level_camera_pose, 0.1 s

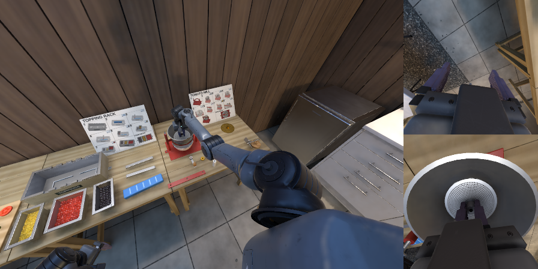R -146 731 659, 0 100 0, 95 0 32, 20. L -409 733 -22, 0 100 0, 28 0 96, 94. Base. Head -74 48. Camera 1670, 0 74 67, 100 0 0
R464683415500600500595500532020 L398683245500600500528500596094 B500500500 E500500

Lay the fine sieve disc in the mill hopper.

R463686415500600500595500532000 E501500
